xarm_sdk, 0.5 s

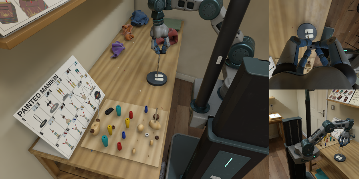R 271 411 215, 0 -20 -98, -55 -82 17, 23, tips 0 -23 156, 16 0 152, 0 20 156, -27 0 157. Base. Camera -670 307 758, 70 20 -68, 28 -96 0
arm.set_servo_cartesian([271.5, 410.6, 215.5, 170.3, -6.2, -32.9])
arm.set_gripper_position(124)
arm.move_thumb(0.0, -22.9, 156.3)
arm.move_index(15.7, 0.0, 152.5)
arm.move_middle(0.0, 19.6, 155.5)
arm.move_ring(-27.2, 0.0, 156.7)
base.move(0.0, 0.0, 0.0)

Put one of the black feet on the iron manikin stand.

arm.set_servo_cartesian([271.3, 411.2, 202.9, 170.4, -6.1, -33.0])
arm.set_gripper_position(46)
arm.move_thumb(0.0, -15.5, 153.5)
arm.move_index(15.4, 0.0, 152.3)
arm.move_middle(-2.0, 19.5, 155.6)
arm.move_ring(-13.8, -5.0, 151.6)
